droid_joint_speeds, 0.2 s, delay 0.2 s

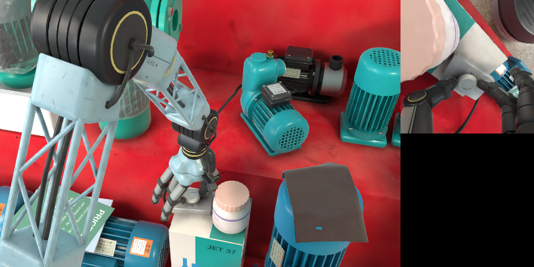R joints 18 26 3 121 4 30 -148, 602 -126 -4, 6 5 -100, -65 76 0, 39, tips 0 -33 176, 30 95 176, 0 30 178, -30 95 176. Torso joints 248. Camera -143 -318 906, 73 17 -67, 23 -97 0

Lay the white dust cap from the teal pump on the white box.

[0.00, 0.00, 0.00, 0.00, 0.00, 0.00, 0.00, 0.62, 0.000, -0.014, 0.000, 0.000, 0.066, -0.039, 0.000, 0.032, 0.000, 0.000, 0.066, -0.039, 0.000]
